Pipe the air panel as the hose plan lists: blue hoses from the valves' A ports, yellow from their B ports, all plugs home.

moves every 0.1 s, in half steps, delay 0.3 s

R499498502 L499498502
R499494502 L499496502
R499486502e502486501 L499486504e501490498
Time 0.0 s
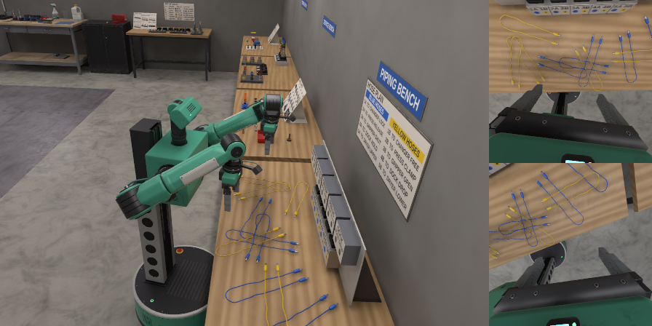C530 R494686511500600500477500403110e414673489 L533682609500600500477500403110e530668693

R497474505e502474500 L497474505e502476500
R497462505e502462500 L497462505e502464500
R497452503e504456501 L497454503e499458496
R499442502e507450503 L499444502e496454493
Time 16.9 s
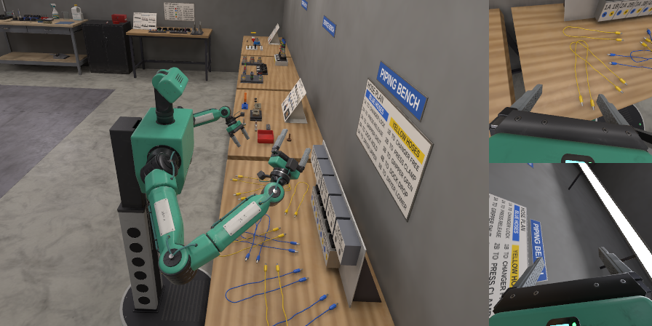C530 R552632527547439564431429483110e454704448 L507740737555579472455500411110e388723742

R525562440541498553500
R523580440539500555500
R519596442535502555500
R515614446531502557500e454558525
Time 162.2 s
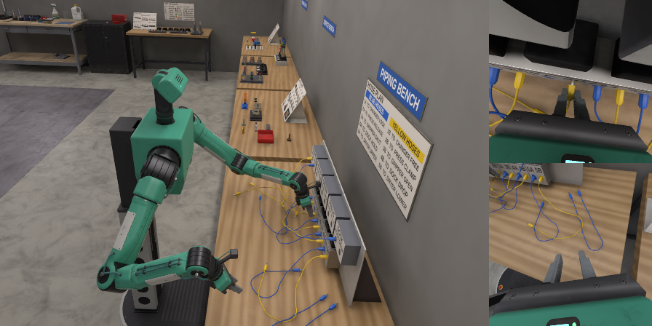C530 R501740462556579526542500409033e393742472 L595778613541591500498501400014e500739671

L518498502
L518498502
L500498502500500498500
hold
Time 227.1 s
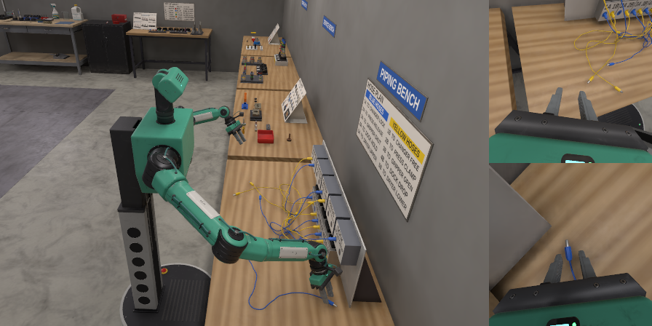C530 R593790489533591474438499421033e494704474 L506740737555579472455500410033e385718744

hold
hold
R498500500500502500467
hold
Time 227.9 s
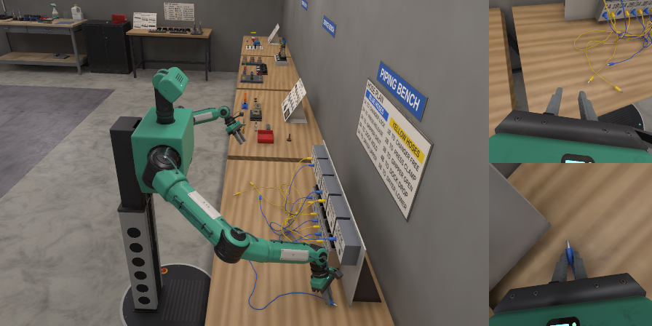C530 R594791489533591473437500422013e494705475 L505740737555579472455500410033e385718744

R482468502e490478480
R468444507e477466464
R452430509502498500500e465462453
R424434513504494498500e445464439
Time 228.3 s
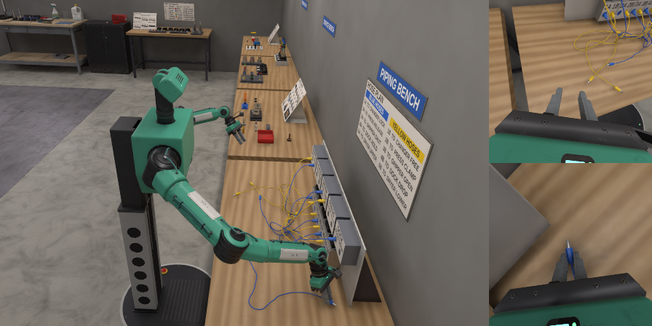C530 R592788489533591473437500422013e493703473 L506740737555579472455500411033e385719744

R400444518506490496500e425466429
R384458524508488496500e415472431
R383466536510486496500e415478441
R401474568510486494500e443488465
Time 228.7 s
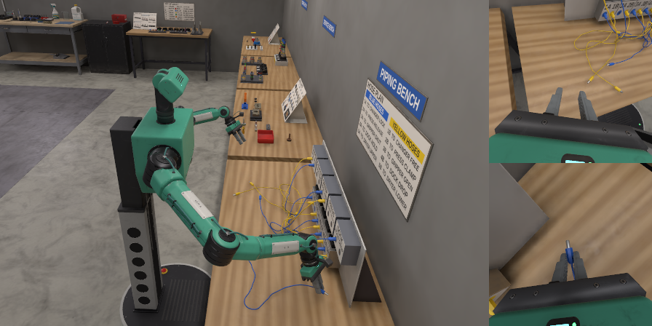C530 R577775492536590476441503419013e481695460 L505740737555579472455500411033e385719744

R426478599510486494500e480496488
R444478621510484496500
R452478627510484496500
R452480627510486496500
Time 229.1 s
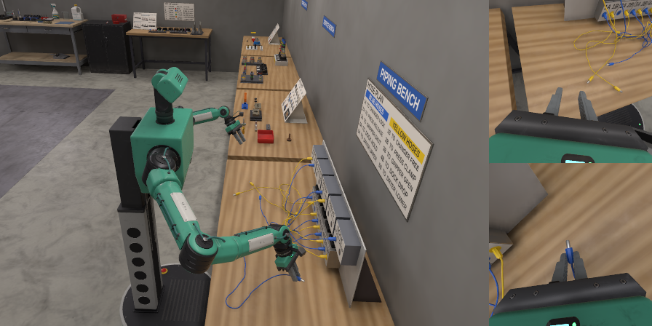C530 R555768508542590488451512414013e469692451 L505740737555579472455500410033e385719744

R452482627512486496500e536518525
R462484627512484496500e549520537
R474486630510484496500e559526547
R490490634510486496500e569532561
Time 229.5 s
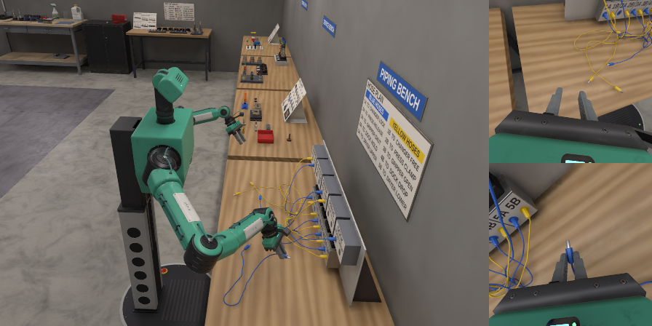C530 R546765532545589498459518411013e475695455 L505740737555579472455500411033e385718744

R500492634512486496500e571532571
R506494632512486496500e569530575
R506492632512486496500e567528583
R504492634510484496500e564528587
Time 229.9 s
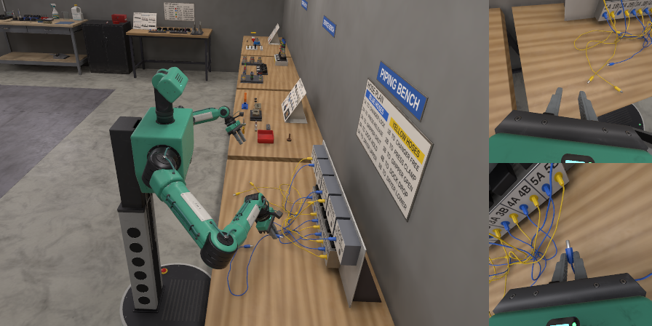C530 R543763560548587509470526408013e488702468 L506740737555579472455500410033e385718744

R506492634510484498500e558528591
R522498628512484498500e550526591
R542506617512486498500e544520589
R564518603512486498500e535516581
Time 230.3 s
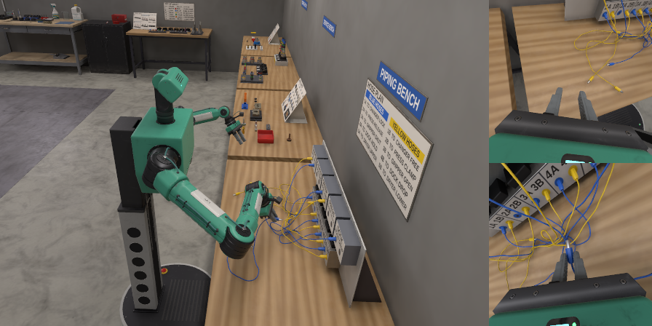C530 R545762589548585521481534408013e502708486 L505740737555579472455500410033e385718744

R582526593514484498500e529514578
R591530582514486498500e525514578
R593532576512488498500e523512582
R593532554508490498500e519508574
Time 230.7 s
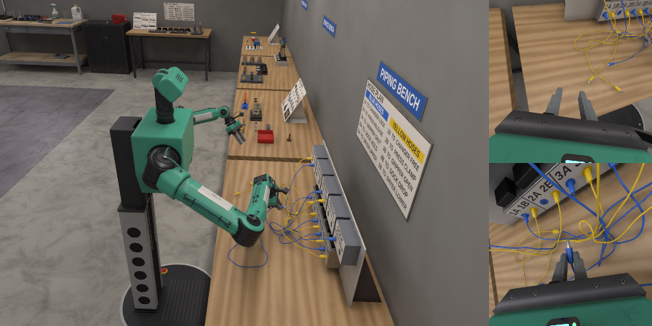C530 R560766615545582535492542410013e510711504 L505740737555579472455500410033e385718744

R589532528e511506560
R578528505502498498500e509504548
R566524495e507502540
R550518491e505502530
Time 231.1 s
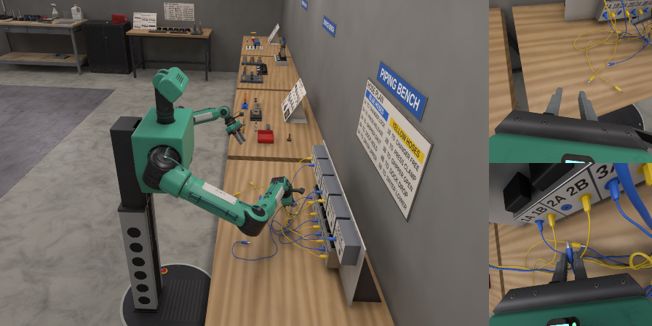C530 R577773626543581541497546411013e514713520 L506740738555579472455500410033e385719744

R534512493e502502522
R516506494
hold
hold
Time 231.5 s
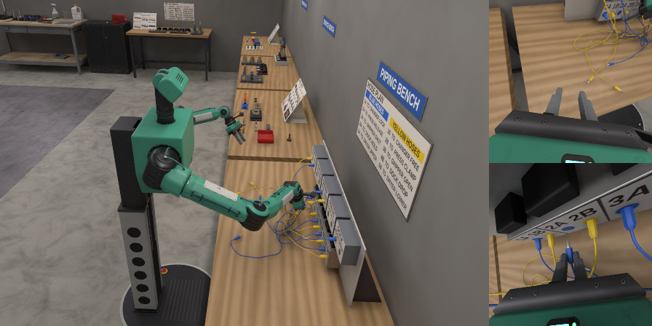C530 R588777626543580541498547412013e514713526 L505740737555579472455500410033e385719744

hold
hold
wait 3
R500498496
R502498496
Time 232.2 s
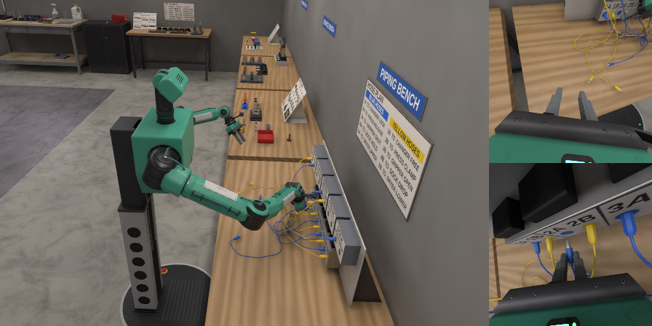C530 R589778625543580541498547412013e515713527 L505740737555579472455500410033e385719744

R506498498
R508498500
R508498498
R508498496
R510496496
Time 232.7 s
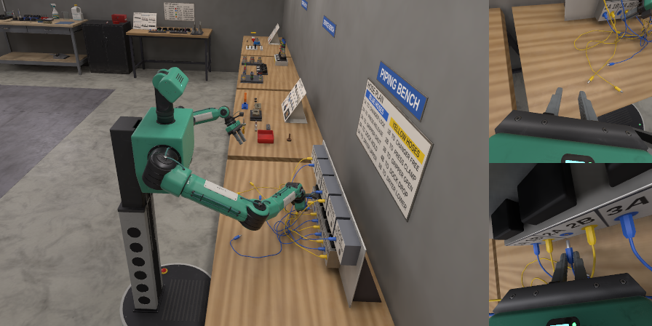C530 R590778625543580541498547412013e515713528 L505740737555579472455500410033e385719744

R510496498
R510498498
R508498498
R508496498
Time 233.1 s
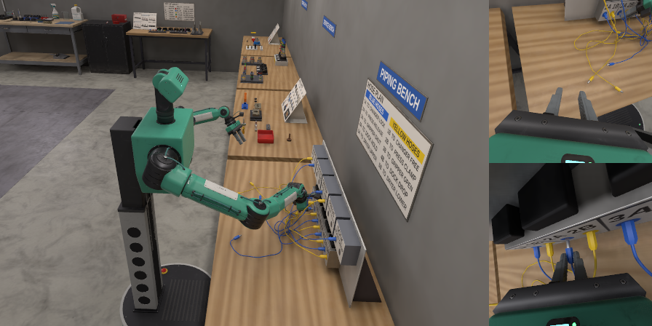C530 R592778625543580541498547412013e515713529 L505740737555579472455500410033e385719744

R510496498
R514496498
R514496498
R514496498
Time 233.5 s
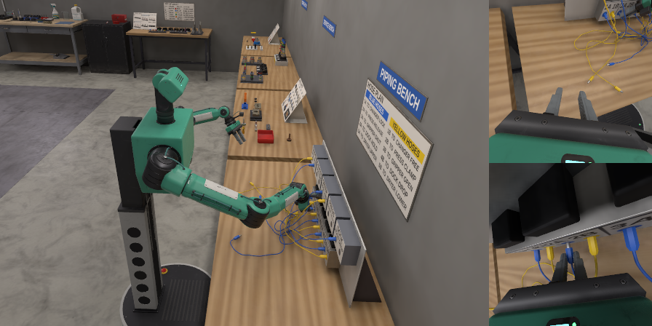C530 R594778625543580541498546411013e515713530 L505740737555579472455500410033e385719744

R516498496
R518498496
R520498496
R500498498500500500500
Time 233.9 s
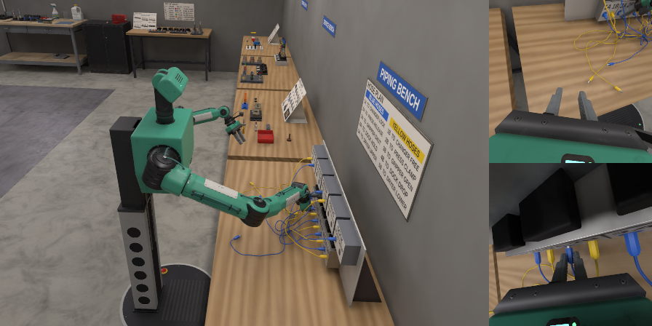C530 R595778625542581541498546411013e515713532 L505740737555579472455500411033e385719744

R500498498500502498500
hold
hold
hold
